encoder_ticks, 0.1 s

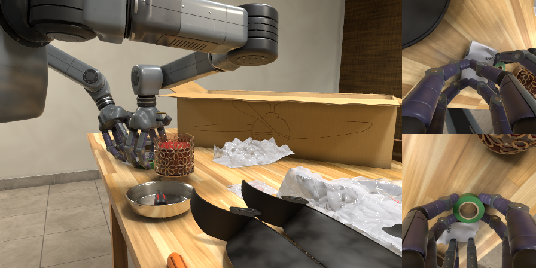R joints 82 51 -97 108 -100 78 69, 498 -112 17, 0 0 -100, -99 17 0, 35, tips 23 -27 175, 22 27 175, -22 31 175, -22 -32 175. L joints 106 39 -126 116 113 -35 137, 534 -15 24, -7 -51 -86, -15 -85 51, 0, tips 22 7 177, 22 -6 177, -22 -7 177, -22 6 177. Torso joints 541. Camera -379 -660 296, 91 38 -18, 39 -92 0
2976,2626,941,3281,915,2941,2829,35,23,-27,175,22,27,175,-22,31,175,-22,-32,175,3259,2492,614,3366,3337,1645,3612,0,22,7,177,22,-6,177,-22,-7,177,-22,6,177,541

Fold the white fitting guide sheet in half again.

2974,2626,940,3281,912,2937,2830,19,22,-14,171,22,7,169,-22,9,169,-22,-10,169,3262,2487,607,3372,3320,1659,3620,0,22,-10,168,22,18,164,-22,18,164,-22,-19,164,541
